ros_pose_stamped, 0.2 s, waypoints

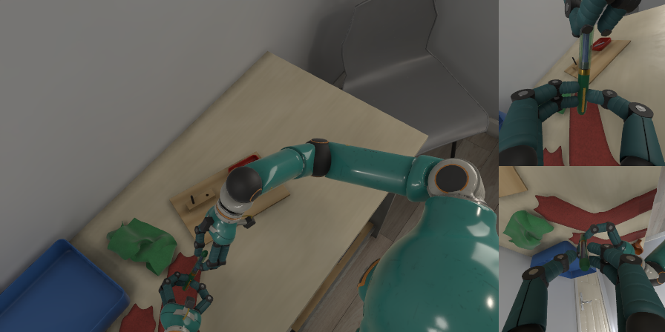R 517 113 965, 24 48 -84, -81 57 9, 16, tips 0 -17 146, 12 16 146, -12 17 147. L 539 153 891, 41 -85 -34, -88 -27 -40, 7, tips 0 13 129, 12 -11 130, -12 -11 130. Base. Camera 182 417 2010, 29 -46 -84, -88 -48 -4
right_pose: {position: {x: 0.5173, y: 0.1135, z: 0.9649}, orientation: {x: -0.431, y: 0.857, z: 0.168, w: 0.225}}
right_gripper: {position: 0.0157}
right_thumb: {thumb_x: 0.0000, thumb_y: -0.0165, thumb_z: 0.1457}
right_index: {index_x: 0.0115, index_y: 0.0160, index_z: 0.1463}
right_middle: {middle_x: -0.0115, middle_y: 0.0167, middle_z: 0.1466}
left_pose: {position: {x: 0.5394, y: 0.1527, z: 0.8913}, orientation: {x: 0.582, y: -0.574, z: 0.543, w: 0.192}}
left_gripper: {position: 0.0071}
left_thumb: {thumb_x: 0.0000, thumb_y: 0.0133, thumb_z: 0.1287}
left_index: {index_x: 0.0115, index_y: -0.0108, index_z: 0.1297}
left_middle: {middle_x: -0.0115, middle_y: -0.0109, middle_z: 0.1298}
base: {forward: 0.0000, left: 0.0000, turn_left: 0.000}

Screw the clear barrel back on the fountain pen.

right_pose: {position: {x: 0.5175, y: 0.1145, z: 0.9659}, orientation: {x: -0.625, y: 0.728, z: 0.109, w: 0.261}}
right_gripper: {position: 0.0163}
right_thumb: {thumb_x: 0.0000, thumb_y: -0.0160, thumb_z: 0.1457}
right_index: {index_x: 0.0115, index_y: 0.0167, index_z: 0.1463}
right_middle: {middle_x: -0.0115, middle_y: 0.0161, middle_z: 0.1463}
left_pose: {position: {x: 0.5395, y: 0.1530, z: 0.8913}, orientation: {x: 0.584, y: -0.573, z: 0.542, w: 0.195}}
left_gripper: {position: 0.0000}
left_thumb: {thumb_x: 0.0000, thumb_y: 0.0005, thumb_z: 0.1199}
left_index: {index_x: 0.0115, index_y: -0.0006, index_z: 0.1239}
left_middle: {middle_x: -0.0115, middle_y: -0.0008, middle_z: 0.1245}
base: {forward: -0.0001, left: 0.0002, turn_left: 0.000}
